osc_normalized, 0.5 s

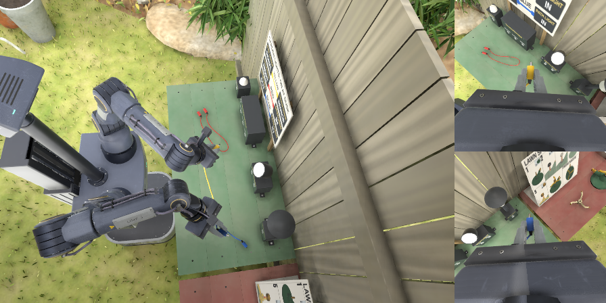R 502 -323 415, 52 -37 -77, -57 -82 0, 14. L 502 -27 388, 49 41 -77, 65 -76 0, 14. Base. Camera 471 -425 1315, 8 38 -92, 100 -9 5

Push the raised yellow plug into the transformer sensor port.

[0.002, -0.003, 0.053, 0.008, -0.010, 0.014, 1.00, 0.005, -0.001, 0.075, 0.006, -0.004, -0.024, 1.00, 0.000, 0.000, 0.000]
